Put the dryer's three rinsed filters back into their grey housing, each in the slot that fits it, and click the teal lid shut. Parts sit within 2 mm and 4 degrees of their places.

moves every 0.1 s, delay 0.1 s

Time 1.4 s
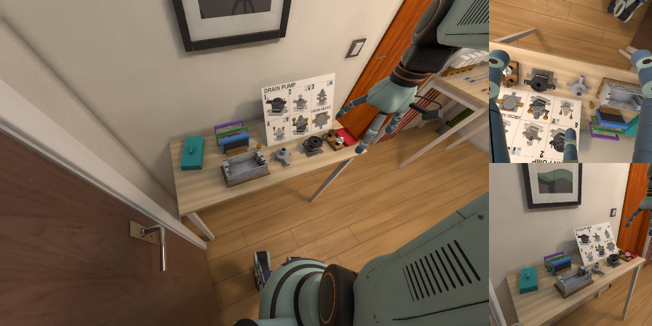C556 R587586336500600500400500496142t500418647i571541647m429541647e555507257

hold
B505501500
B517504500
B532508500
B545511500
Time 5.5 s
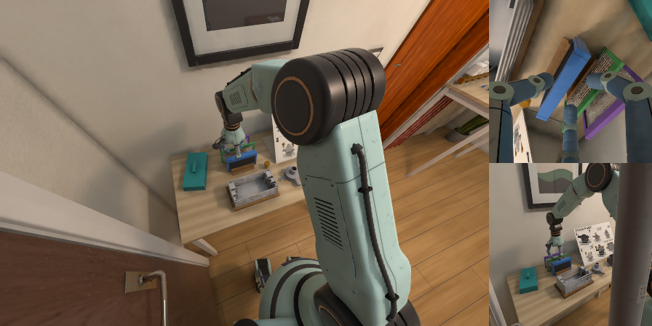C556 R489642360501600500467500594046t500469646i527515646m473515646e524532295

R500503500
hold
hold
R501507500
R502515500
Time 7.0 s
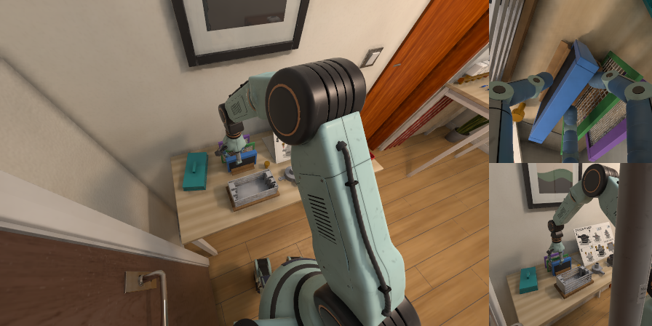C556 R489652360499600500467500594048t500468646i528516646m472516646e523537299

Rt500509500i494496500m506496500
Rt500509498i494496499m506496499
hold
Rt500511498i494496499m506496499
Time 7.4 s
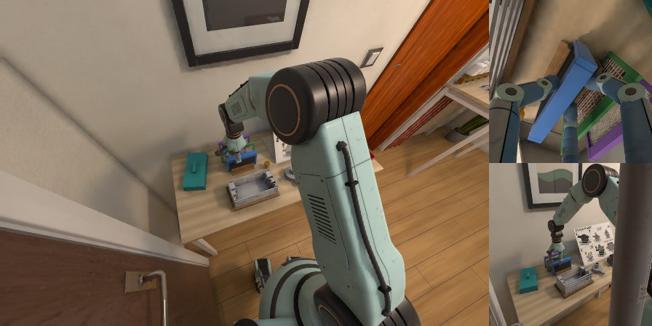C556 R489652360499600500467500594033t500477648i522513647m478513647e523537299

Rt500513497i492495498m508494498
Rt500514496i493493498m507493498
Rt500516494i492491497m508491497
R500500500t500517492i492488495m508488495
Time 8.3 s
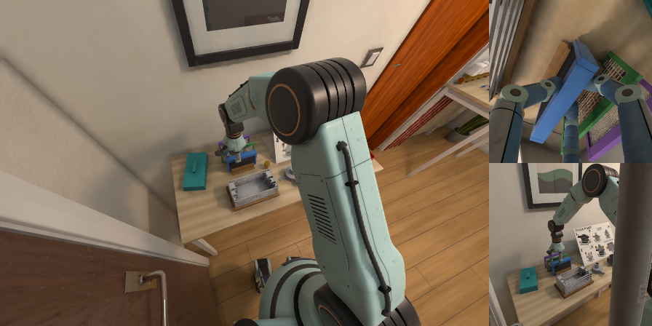C556 R489652360499600500467500594028t500481648i520513648m481513648e523537299

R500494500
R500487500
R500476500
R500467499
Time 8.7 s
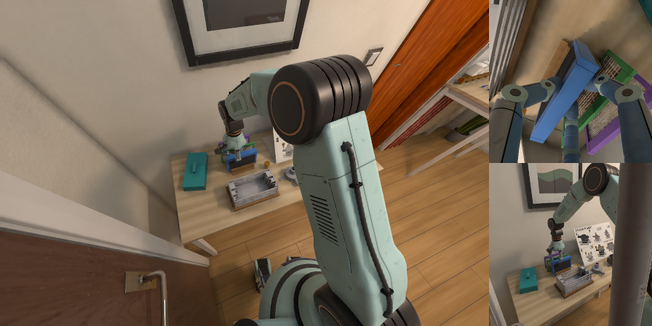C556 R489648360499600500467500594028t500481648i520513648m481513648e523535298

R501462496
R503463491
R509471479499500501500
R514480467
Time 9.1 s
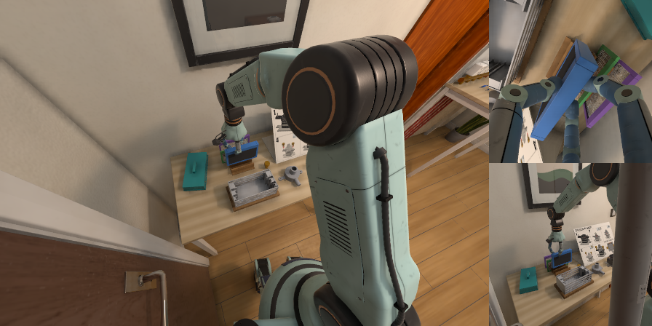C556 R490632357499600500467499594020t500484646i517510647m484510646e526528291

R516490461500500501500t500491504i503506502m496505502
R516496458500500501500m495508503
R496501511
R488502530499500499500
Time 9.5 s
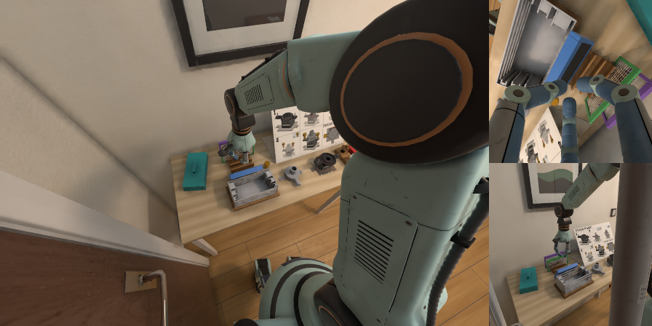C556 R496628343497600501467498594019t500485646i517509646m483509646e533517279

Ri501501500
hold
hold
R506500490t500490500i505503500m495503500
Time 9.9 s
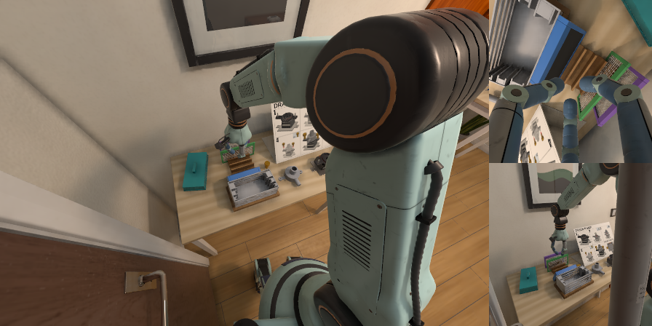C556 R493628349498600500467500594023t500483647i518511647m482510647e530521284

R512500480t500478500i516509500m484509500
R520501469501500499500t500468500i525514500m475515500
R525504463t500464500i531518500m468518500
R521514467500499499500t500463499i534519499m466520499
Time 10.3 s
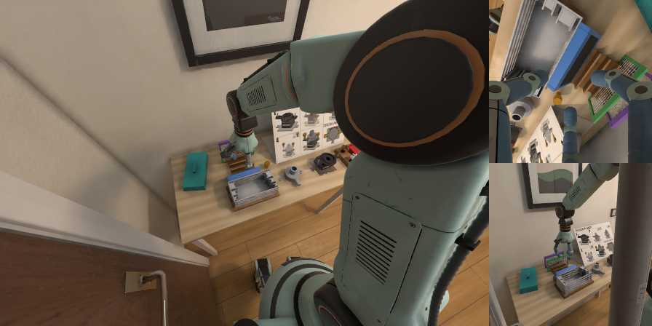C556 R500629339499600501467499594067t500457647i536520647m465520647e534517278

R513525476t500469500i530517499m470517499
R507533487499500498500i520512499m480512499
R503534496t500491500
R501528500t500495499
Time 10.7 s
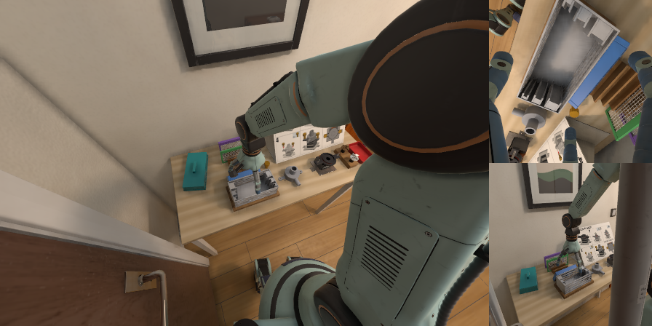C556 R505640330500600501466500594142t500420647i570540647m430540647e536515275

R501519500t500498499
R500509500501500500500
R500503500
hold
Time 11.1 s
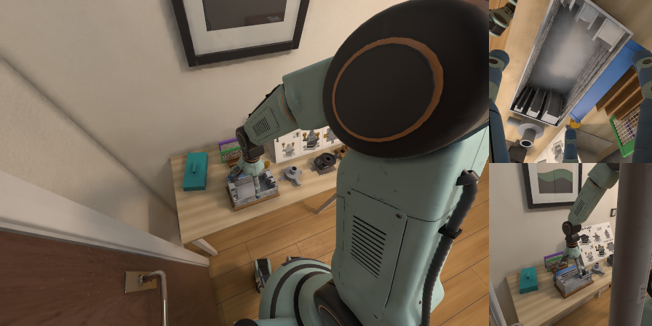C556 R505647330501600501466499594142t500418646i571541647m429541647e533519280

hold
Rt500493497i507504496m493504496
Rt500483490i512507493m489506493
Rt500484490i512507493m488507493
Rt500485490i511506492m489506492
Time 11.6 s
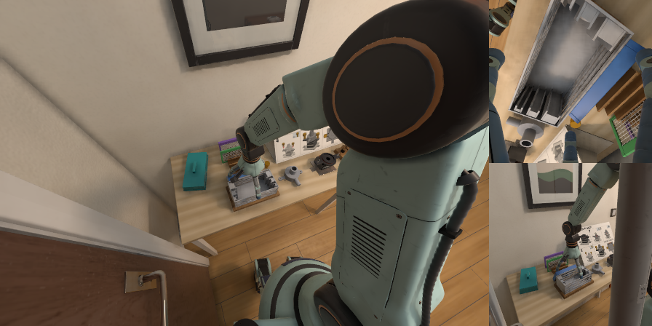C556 R505647330501600501466499594142t500411643i577544644m424544644e533519280

Ri509505493m490506492
Rt500495496i508504493m492504493
Rt500497498i506503495m494503495
hold
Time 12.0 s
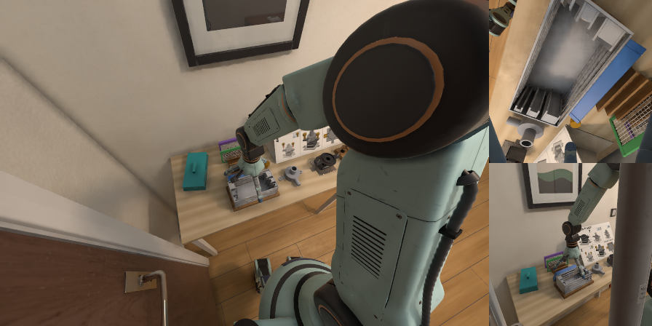C556 R505647330501600501466499594142t500396633i589551635m411551635e533519280

hold
R499509501
R499518501499500500500
R499518501
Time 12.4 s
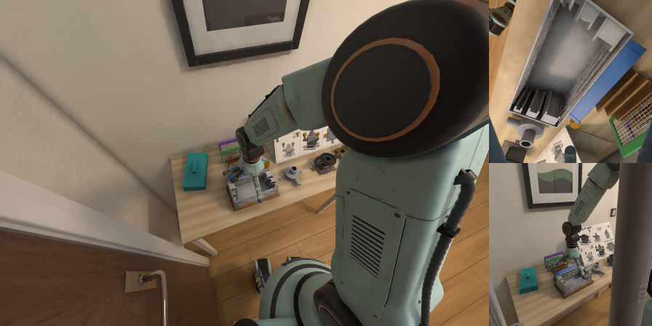C556 R505649330501600501466499594142t500394632i592553633m408553632e532519282

R500514501
R500510500
R500508500
R500505500
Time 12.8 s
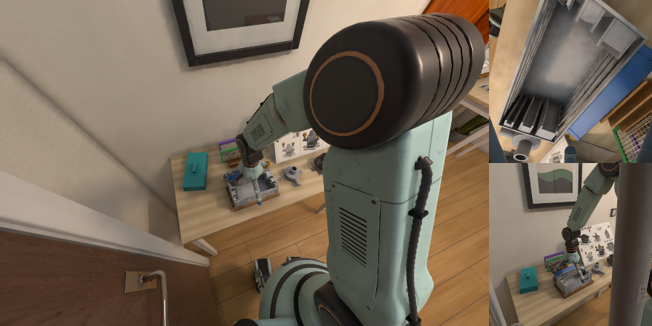C556 R505656330501600500466500594142t500394632i592553632m408553632e530523286

hold
hold
hold
Ri489494508m510494508
Ri489494509m511494509
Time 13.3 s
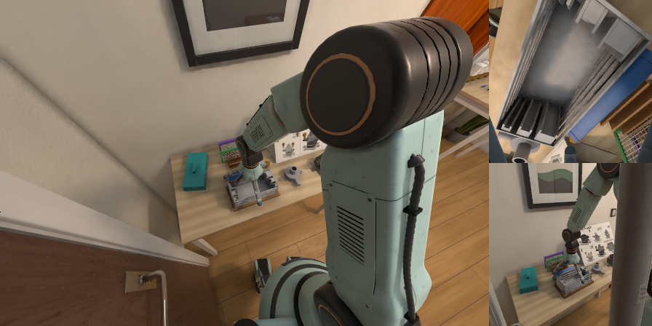C556 R505657331501600500466500594142t500394632i592553632m408553632e530523287

Ri489494508m511494508
Ri488493508m512494508
Ri488493507m512493507
Ri488494507m512494507
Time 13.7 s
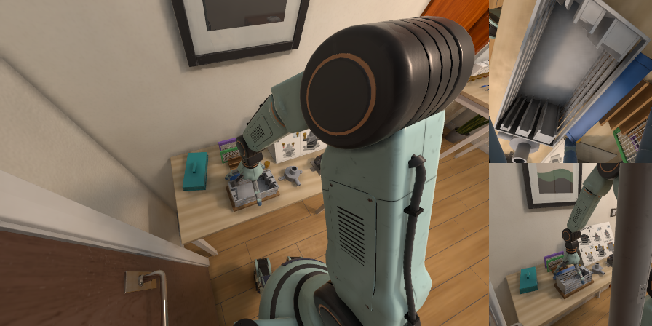C556 R505657331500600501466500594142t500394632i585548638m419546641e530523287

Rm512494506
R501501499499500500500m512496506
hold
hold
Ri488496507m511496505
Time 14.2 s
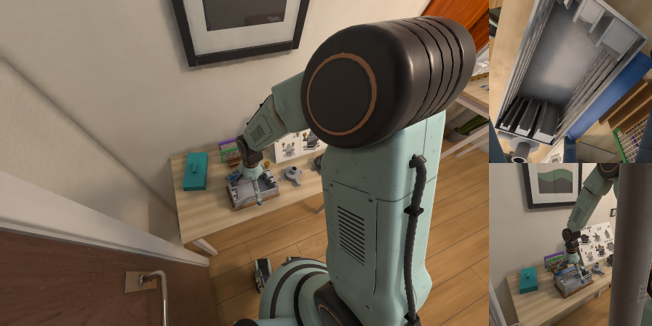C556 R505656331500600500466500594142t500394632i585547639m420545642e530523286

hold
R500496499
R499491500
R497484503
R496478507
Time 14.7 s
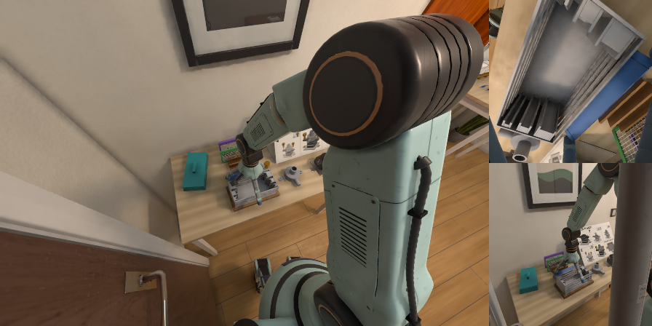C556 R505655331500600500466500594142t500394632i584546639m420544642e531522285

R496478512
R495481515501500500500
R495486514
R496491511
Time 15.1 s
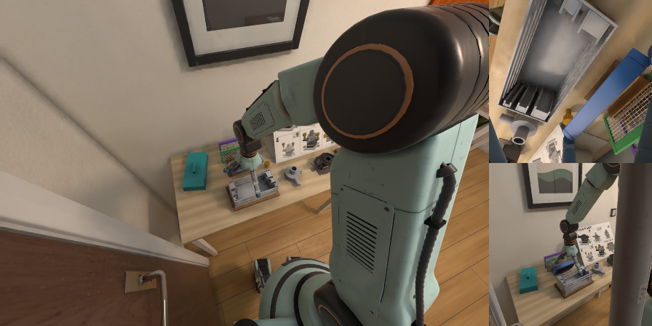C556 R503646336500600500466500594142t500394632i584545640m420543643e532520283

R497496507
hold
R500499500
hold
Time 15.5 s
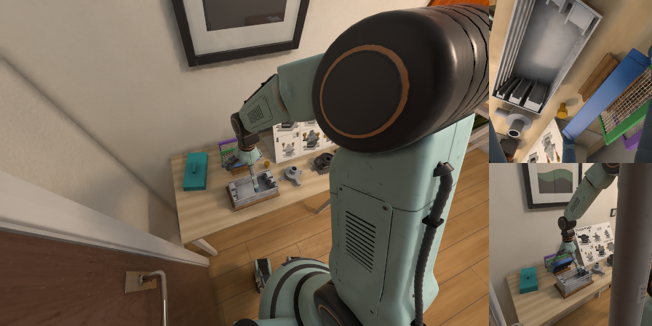C556 R502643339500600501466500594142t500394632i584545640m420543643e532521283

hold
hold
R499487504495500499500
R498473507490500498500
